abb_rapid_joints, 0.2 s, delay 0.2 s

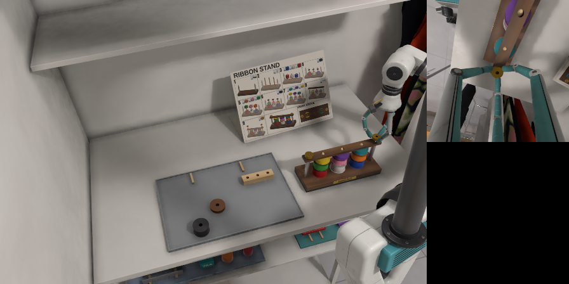R joints 98 86 -75 111 -85 105 -131, 408 -413 154, 0 -1 -100, 92 -40 0, 23, tips 0 -19 199, 15 8 199, -15 9 199. Torso joints 258. Base. Camera -201 530 1133, 65 -31 -70, -49 -87 -7
MoveAbsJ [98.2,86.3,-75.4,111.1,-84.7,105.2,-130.9], vmax, fine, tool0;
g_MoveTo 23.1;
Set_thumb [0.0,-19.1,199.5];
Set_index [15.2,8.5,199.5];
Set_middle [-15.0,8.8,199.1];
Set_torso [258.1];
Set_base [0.0,0.0,0.0];

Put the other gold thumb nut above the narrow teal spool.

MoveAbsJ [96.8,86.5,-75.1,111.1,-84.9,104.3,-107.0], vmax, fine, tool0;
g_MoveTo 7.7;
Set_thumb [0.0,-7.7,196.2];
Set_index [4.2,-1.5,194.5];
Set_middle [-5.0,0.8,195.1];
